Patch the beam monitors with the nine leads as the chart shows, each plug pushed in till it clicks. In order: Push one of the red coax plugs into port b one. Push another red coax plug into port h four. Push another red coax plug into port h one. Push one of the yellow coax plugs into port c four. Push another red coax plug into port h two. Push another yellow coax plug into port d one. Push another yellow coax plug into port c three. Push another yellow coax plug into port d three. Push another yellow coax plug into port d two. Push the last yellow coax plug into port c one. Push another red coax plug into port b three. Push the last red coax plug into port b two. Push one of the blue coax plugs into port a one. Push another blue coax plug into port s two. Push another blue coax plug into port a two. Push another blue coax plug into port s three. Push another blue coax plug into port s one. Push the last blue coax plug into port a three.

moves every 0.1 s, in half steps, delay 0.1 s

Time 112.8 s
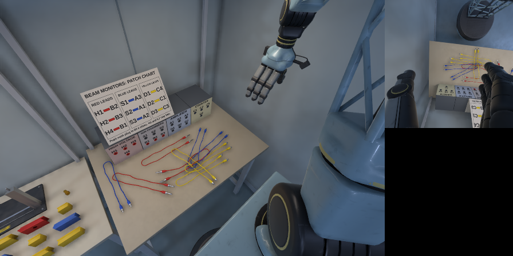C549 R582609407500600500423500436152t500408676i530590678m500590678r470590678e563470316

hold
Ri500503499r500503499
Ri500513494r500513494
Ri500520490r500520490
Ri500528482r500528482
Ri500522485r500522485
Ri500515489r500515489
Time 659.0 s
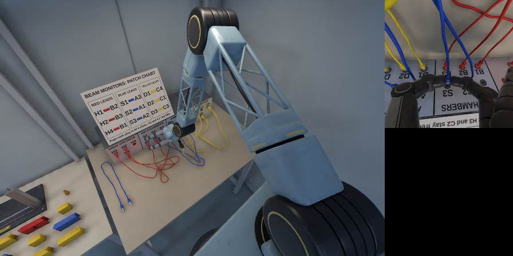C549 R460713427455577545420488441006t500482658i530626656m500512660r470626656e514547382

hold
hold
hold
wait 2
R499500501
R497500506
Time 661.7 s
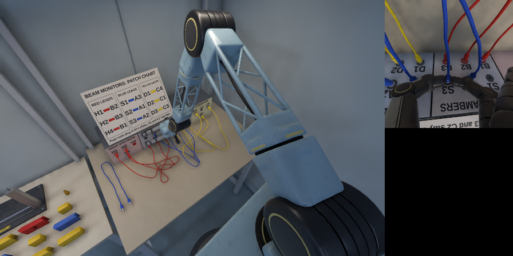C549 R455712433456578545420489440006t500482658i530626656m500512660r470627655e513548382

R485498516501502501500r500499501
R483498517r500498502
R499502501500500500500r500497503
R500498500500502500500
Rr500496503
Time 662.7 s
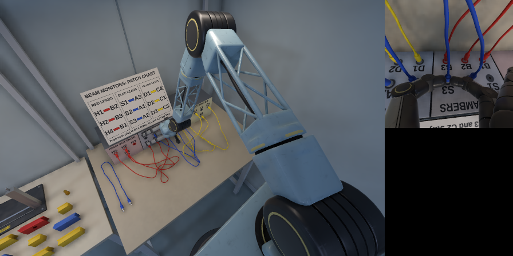C549 R455712434454577545421489439006t500482658i530626656m500512660r470627654e513548382

R499498499t500499500m500499500r500500501
Rm500501500r500499501
R499498499499504499500t500499500r500496504
Rt500498500m500502500r500500499
Rt500497500m500503500r500494505
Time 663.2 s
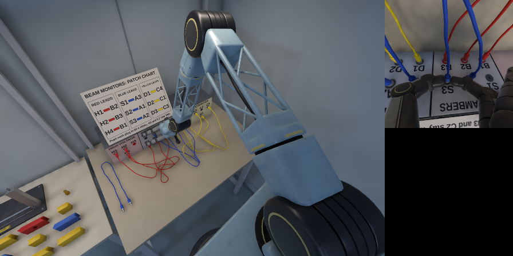C549 R455711433455577545421489440009t500481658i530626656m500513660r470625657e513547382

R508496491t500494500m500507500r500501498
R520490474t500493500m500509500r500495504
R529470448499508499500t500496500i500499501r500504496
R531446421499514499500r500502498
R509448411496528501500m500502500r500504497e447434448
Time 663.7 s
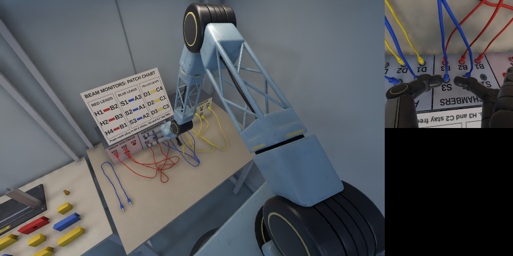C549 R460704421458577547417488445024t500475658i530625657m500522660r470618662e511539378

R478470414494542503500e416458440
R459490420490552504500e394478431
R453496422492556506500r500505496e391486426
R456496422492560509500r500504496
R457500427492564511500
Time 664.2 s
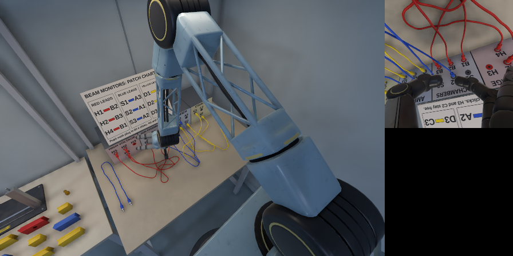C549 R452701402476579556403479489025t500475658i530625657m500522660r470623658e489533362

R454500432493564513500
R453500434494564511500e423504435
R453500437494564511500e433506440
R459500439496564510500e450512456
R457502441499564510500e480528497
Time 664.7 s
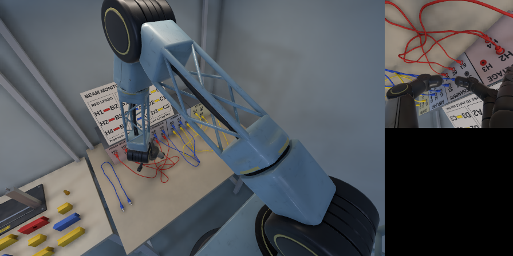C549 R441701386500580559415469543025t500475658i530625657m500522660r470624657e473534348

R454502438497570509500e499544527
R454502435496574507500e492548520
R452500432494578506500e476548502
R449498432494580506500
R449498435492582506500
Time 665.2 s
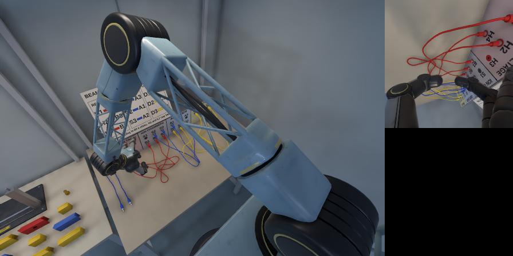C549 R431701371528583548456466583025t500475658i530625657m500522660r470624657e469544351

R453500439489580506500
R452498438486580506500
R450498434484580507500
R450502431482580510500
R450506431482578513500
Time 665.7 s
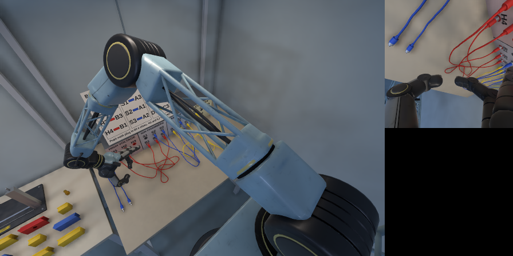C549 R419701353544589512523476594025t500475658i530625657m500522660r470624657e468555354

R450512428485578516500
R450516422487576516500e514520520
R459526422492566514500
R464530431493554513500
R476530448497538509500
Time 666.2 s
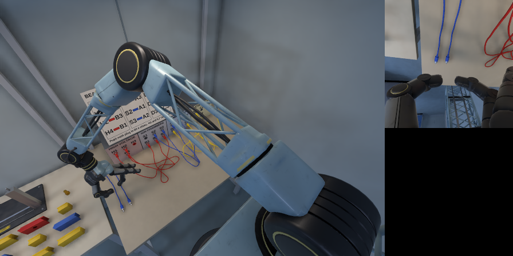C549 R407706334531593481574489566025t500475658i530625657m500522660r470624657e469561358

R484524468499526507500
R493514484
R499504496499504501500
hold
R500500500
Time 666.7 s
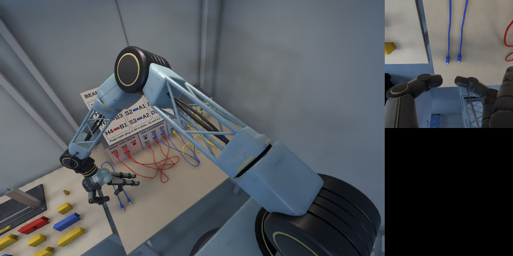C549 R405709330526594477582491557025t500475658i530625657m500522660r470624657e469563358

hold
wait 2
R503512500497502497500
R506526497494502494500
R511550494487506485500
R513566493480508477500
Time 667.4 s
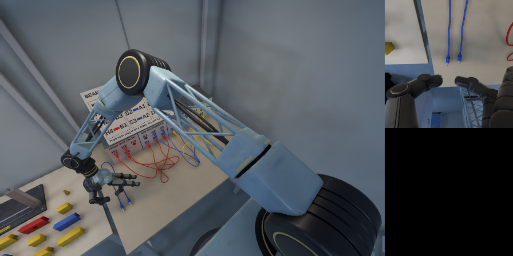C549 R406714329530591472582490556025t500475658i530625657m500522660r470624657e468570359

R513578493473510473500e479628490
R510578496473512473500e473628473
R508570494480508480500e480614475
R508562494489504489500e504592490
R507546496e508568500
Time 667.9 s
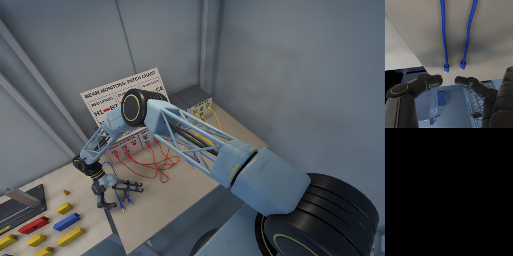C549 R409732327544577454584484552025t500475658i530625657m500522660r470624657e464600355

R504530499500502500500e510540504
R499514499e506516503
hold
hold
hold
